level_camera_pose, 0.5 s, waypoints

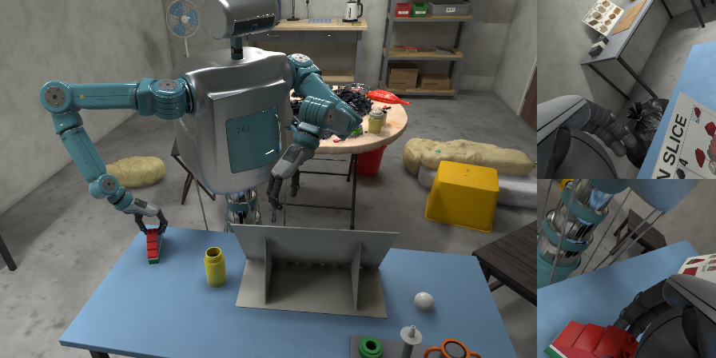R -410 779 978, 1 100 1, 99 -1 11, 26, tips 15 26 124, 24 67 125, 6 67 125. L 25 521 769, 0 100 0, 66 0 75, 48, tips 15 -15 124, 24 -78 126, 6 -78 125. Base. Camera 859, -2 52 86, 100 3 0
R397695495501600501599499511026t500500500i500500500m500500500 L506630442500600500566500575048t500500500i500500500m500500500 B500500500

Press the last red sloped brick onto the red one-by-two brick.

R397697495501600501599499511011t502521494i498490498m499490496 Lm500501500
